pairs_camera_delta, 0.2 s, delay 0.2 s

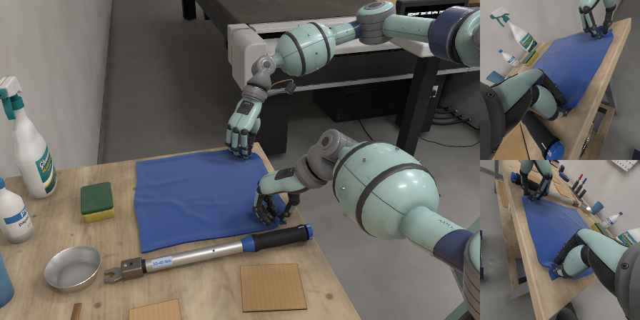R 15 -18 1004, -2 85 53, -52 45 -73, 4, tips 15 36 125, 21 55 126, 4 54 126, -12 54 122. L 75 113 806, -2 83 56, 93 22 -29, 8, tips 15 -32 125, 21 -54 126, 4 -56 125, -12 -56 122. Camera 555, -1 -83 -55

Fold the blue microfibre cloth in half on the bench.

R: position x=-2 y=+4 z=+0 rotation rx=-0.1 ry=+0.1 rz=-0.1 grip=-4 thumb thumb_x=+1 thumb_y=+4 thumb_z=+0 index index_x=+0 index_y=-8 index_z=-2 middle middle_x=+0 middle_y=-6 middle_z=-1 ring ring_x=+0 ring_y=-6 ring_z=+0 | L: position x=-3 y=+3 z=+3 rotation rx=+0.0 ry=+0.0 rz=-0.1 grip=-8 thumb thumb_x=+0 thumb_y=-4 thumb_z=+0 index index_x=+0 index_y=+8 index_z=-2 middle middle_x=+0 middle_y=+7 middle_z=+0 ring ring_x=+0 ring_y=+9 ring_z=+0
